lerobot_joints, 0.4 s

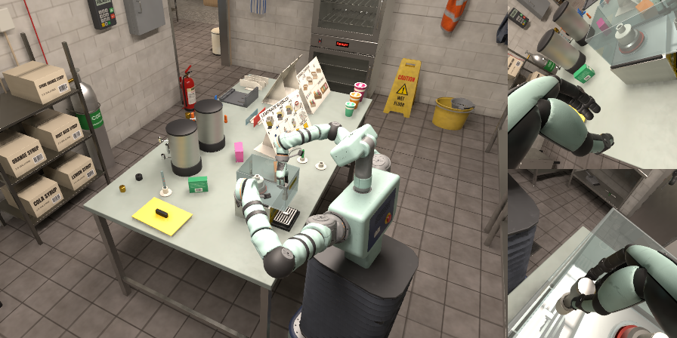R joints 94 45 -68 98 147 -85 -5, 401 -5 215, -19 -13 -97, -24 97 -8, 15, tips 15 24 106, 18 56 107, 2 47 104. L joints 81 118 -51 128 137 -70 25, 381 313 321, 0 0 -100, -86 50 0, 30, tips 12 -18 104, 18 -61 105, 3 -61 105. Torso joints 232. Base. Camera -314 1077 1314, 51 -61 -61, -77 -64 0
{"right_j1.pos": 94.4, "right_j2.pos": 45.5, "right_j3.pos": -68.1, "right_j4.pos": 98.4, "right_j5.pos": 146.5, "right_j6.pos": -85.4, "right_j7.pos": -4.7, "right_grip.pos": 19, "right_thumb_x.pos": 15.1, "right_thumb_y.pos": 23.7, "right_thumb_z.pos": 106.4, "right_index_x.pos": 18.0, "right_index_y.pos": 56.0, "right_index_z.pos": 107.2, "right_middle_x.pos": 1.9, "right_middle_y.pos": 47.3, "right_middle_z.pos": 104.5, "left_j1.pos": 81.3, "left_j2.pos": 118.3, "left_j3.pos": -51.1, "left_j4.pos": 127.9, "left_j5.pos": 137.0, "left_j6.pos": -69.8, "left_j7.pos": 25.1, "left_grip.pos": 38, "left_thumb_x.pos": 12.5, "left_thumb_y.pos": -17.9, "left_thumb_z.pos": 104.0, "left_index_x.pos": 17.7, "left_index_y.pos": -60.7, "left_index_z.pos": 105.3, "left_middle_x.pos": 3.5, "left_middle_y.pos": -60.8, "left_middle_z.pos": 105.3, "t1.pos": 231.5, "forward.pos": 0.0, "left.pos": 0.0, "turn_left.pos": 0.0}

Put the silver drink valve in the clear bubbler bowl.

{"right_j1.pos": 93.3, "right_j2.pos": 45.2, "right_j3.pos": -68.4, "right_j4.pos": 98.6, "right_j5.pos": 145.2, "right_j6.pos": -84.6, "right_j7.pos": -5.1, "right_grip.pos": 0, "right_thumb_x.pos": 14.5, "right_thumb_y.pos": 48.5, "right_thumb_z.pos": 98.4, "right_index_x.pos": 17.1, "right_index_y.pos": 43.1, "right_index_z.pos": 103.7, "right_middle_x.pos": 4.0, "right_middle_y.pos": 36.1, "right_middle_z.pos": 99.3, "left_j1.pos": 81.3, "left_j2.pos": 118.3, "left_j3.pos": -51.1, "left_j4.pos": 127.9, "left_j5.pos": 137.0, "left_j6.pos": -69.8, "left_j7.pos": 25.1, "left_grip.pos": 37, "left_thumb_x.pos": 12.6, "left_thumb_y.pos": -17.9, "left_thumb_z.pos": 104.0, "left_index_x.pos": 18.2, "left_index_y.pos": -60.7, "left_index_z.pos": 105.6, "left_middle_x.pos": 3.3, "left_middle_y.pos": -61.0, "left_middle_z.pos": 105.1, "t1.pos": 231.6, "forward.pos": 0.0, "left.pos": 0.0, "turn_left.pos": 0.0}
